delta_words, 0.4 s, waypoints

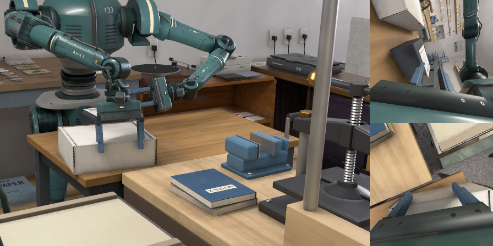R -153 489 1489, 9 98 -20, -92 1 -40, 100. L -152 449 1872, -87 8 -49, -28 -89 35, 34. Base. Camera 561, 1 27 96, 100 -4 0

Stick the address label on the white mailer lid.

R right 0 L left 25 down 7 away 41 tipaway 13 ccw 3 tipleft 8 close 3
